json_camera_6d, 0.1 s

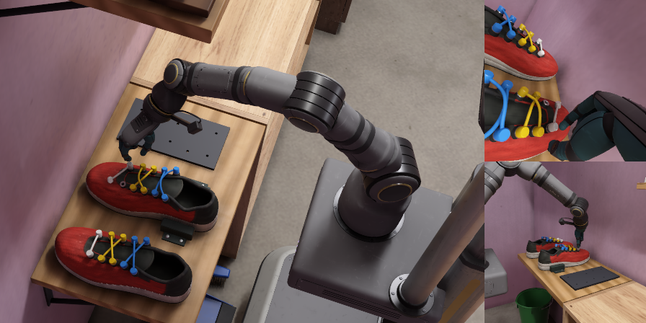R -218 -15 1670, -10 53 84, -88 35 -33, 9, tips 13 25 104, 12 57 106, 5 36 62. Base. Camera 1515, 11 -54 -84
{"arm": {"position": [-0.218, -0.015, 1.670], "rotation": [0.468, 0.772, -0.430, -0.878, 0.351, -0.326], "gripper": 0.009, "thumb": [0.013, 0.025, 0.104], "index": [0.012, 0.057, 0.106], "middle": [0.005, 0.036, 0.062]}, "base": [0.000, 0.000, 0.000]}

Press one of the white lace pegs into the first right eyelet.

{"arm": {"position": [-0.219, -0.010, 1.673], "rotation": [0.468, 0.772, -0.430, -0.878, 0.351, -0.326], "gripper": 0.007, "thumb": [0.013, 0.025, 0.105], "index": [0.012, 0.054, 0.106], "middle": [0.005, 0.037, 0.061]}, "base": [0.000, 0.000, -0.001]}
